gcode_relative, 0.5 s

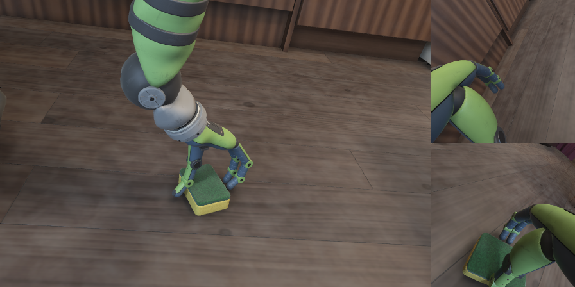R 489 -442 24, 0 0 -100, 92 -40 0, 85, tips 15 -10 143, 23 91 144, 6 91 144. L 713 1 280, 0 0 -100, -100 0 0, 118, tips 15 27 141, 23 -110 144, 6 -110 144. Camera 117 -732 452, 65 49 -58, 67 -73 13

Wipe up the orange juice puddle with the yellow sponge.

T1 G91 G1 X-2.1 Y1.0 Z30.2 A0.0 B0.0 C0.0 S84.0
T1 M100 (thumb) -0.1 2.9 0.2
T2 G91 G1 X0.0 Y0.1 Z0.0
